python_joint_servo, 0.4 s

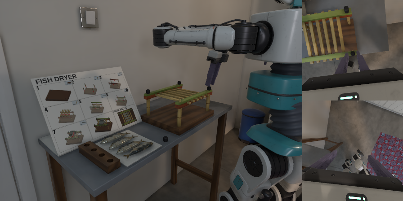R joints 101 67 -77 126 -73 105 -68, 340 -272 263, 0 0 -100, -77 -64 0, 128. L joints 91 45 -83 140 86 -101 125, 324 173 183, 18 11 -98, 52 -85 0, 33. Torso joints 380. Base. Camera -554 732 412, 92 -25 -31, -27 -96 0
right.servo_j([1.762, 1.161, -1.351, 2.196, -1.270, 1.839, -1.184])
right.gripper.move(0.128)
left.servo_j([1.588, 0.782, -1.450, 2.437, 1.505, -1.768, 2.183])
left.gripper.move(0.033)
torso.move(0.380)
base.move(0.000, 0.000, 0.000)

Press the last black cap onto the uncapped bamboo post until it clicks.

left.servo_j([1.609, 0.778, -1.427, 2.431, 1.543, -1.783, 2.181])
base.move(0.000, 0.000, 0.001)
